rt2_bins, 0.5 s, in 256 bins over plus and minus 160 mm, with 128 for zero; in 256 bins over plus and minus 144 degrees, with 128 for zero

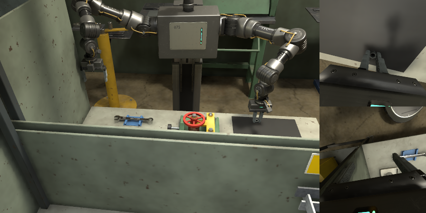R 362 -519 204, 0 0 -100, 0 100 0, 110. L 477 379 19, 0 0 -100, 1 -100 0, 18. Camera 1691 -22 1019, -80 -8 -60, -7 100 -4

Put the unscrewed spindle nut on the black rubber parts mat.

0 128 128 128 128 128 128 0 128 128 127 128 128 128 178
